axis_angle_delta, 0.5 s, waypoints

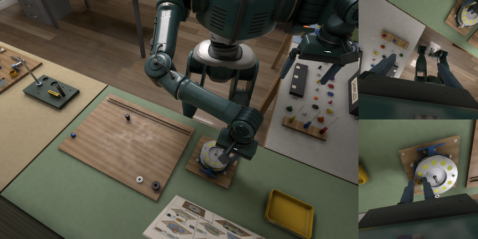R 488 51 68, 0 0 -100, -26 -97 0, 22. L 279 222 276, 0 0 -100, 0 -100 0, 110. Base. Camera 802 -73 681, -58 -10 -81, -19 98 2

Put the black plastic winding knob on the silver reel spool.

right position: -0.1 -0.6 1.8; rotation: -0.24 0.16 0.96 0.2; gripper: 2.9
left position: 0.0 0.0 0.0
base: 0.0 0.0 0.0
